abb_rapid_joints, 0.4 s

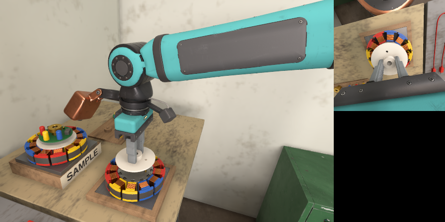R joints -9 -15 120 0 75 -8, 487 66 103, 0 0 -100, -30 96 0, 31. Base. Camera 215 364 408, 49 -77 -42, -83 -56 6
MoveAbsJ [-9.0,-15.1,120.2,-0.2,74.9,-8.2], vmax, fine, tool0;
g_MoveTo 31.1;
Set_base [0.0,0.0,0.0];

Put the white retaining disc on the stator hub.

MoveAbsJ [-9.0,-15.0,120.7,-0.2,74.2,-8.2], vmax, fine, tool0;
g_MoveTo 0.4;
Set_base [0.1,-0.2,0.0];
